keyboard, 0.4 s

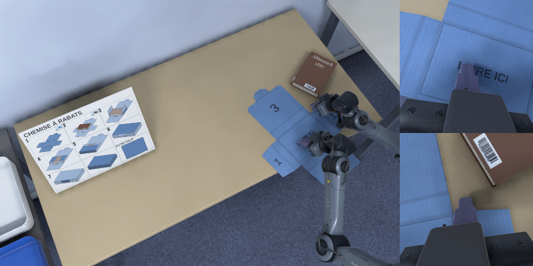R 484 1503 831, -30 87 40, 80 0 60, 0. L 419 1501 663, -43 81 40, 68 0 73, 0. Base. Camera 1520, 0 90 43, 100 0 0

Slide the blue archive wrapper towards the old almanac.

R> a25 r25 w12 i1 q5 j2 L> a21 r25 w2 i1 q4 j1
